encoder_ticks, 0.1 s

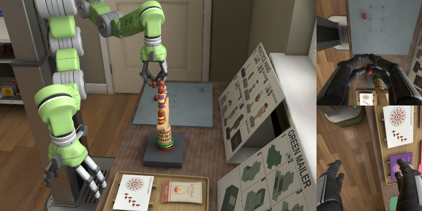R joints 72 -16 63 71 107 162 47, 200 -564 135, 0 1 -100, 98 -20 -1, 126, tips 18 -74 147, 18 74 147, -18 74 147, -18 -74 147. L joints -45 -28 91 53 112 157 -23, 346 -68 185, -1 1 -100, 100 0 -1, 0, tips 19 5 146, 18 -7 146, -18 -14 146, -18 14 146. Torso joints 665. Base. Camera 533 -1164 771, -14 84 -53, 99 13 -5
2866,1861,2762,2854,3270,3892,2585,126,18,-74,147,18,74,147,-18,74,147,-18,-74,147,1536,1727,3081,2651,3320,3836,1784,0,19,5,146,18,-7,146,-18,-14,146,-18,14,146,665,0,0,2048

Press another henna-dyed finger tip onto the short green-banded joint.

2866,1860,2763,2853,3271,3893,2585,126,18,-74,147,18,74,147,-18,74,147,-18,-74,147,1510,1877,3075,2522,3294,3867,1782,0,19,-1,143,18,2,142,-18,-6,142,-18,5,143,665,0,0,2048
